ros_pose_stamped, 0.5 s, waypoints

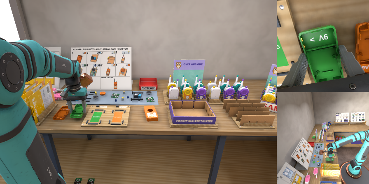R 250 379 31, 0 0 -100, -86 51 0, 57. Base. Camera 97 -479 523, 47 77 -43, 85 -53 -2
pose: {position: {x: 0.2501, y: 0.3788, z: 0.0309}, orientation: {x: 0.496, y: -0.868, z: -0.001, w: 0.001}}
gripper: {position: 0.0571}
base: {forward: 0.0000, left: 0.0000, turn_left: 0.000}

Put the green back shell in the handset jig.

pose: {position: {x: 0.3070, y: 0.3042, z: 0.0427}, orientation: {x: 0.470, y: -0.883, z: 0.002, w: 0.007}}
gripper: {position: 0.0512}
base: {forward: 0.0001, left: -0.0001, turn_left: 0.000}
